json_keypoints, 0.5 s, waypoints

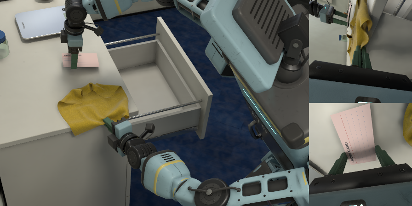R 491 -652 860, 10 -1 -100, 17 99 0, 75. L 459 -353 819, 21 -95 -21, -4 20 -98, 2. Camera 813 730 2064, -30 -64 -71, -93 37 6
{"right": {"points": [479.5, -650.8, 979.4, 483.1, -699.3, 859.8, 499.0, -605.6, 860.1]}, "left": {"points": [433.7, -238.8, 844.0, 458.8, -351.1, 808.2, 459.8, -355.6, 829.6]}}

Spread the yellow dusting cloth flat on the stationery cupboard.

{"right": {"points": [426.9, -699.6, 970.1, 428.0, -745.3, 850.4, 431.7, -655.2, 850.0]}, "left": {"points": [433.5, -239.0, 843.9, 458.8, -351.5, 809.0, 459.7, -355.6, 828.5]}}
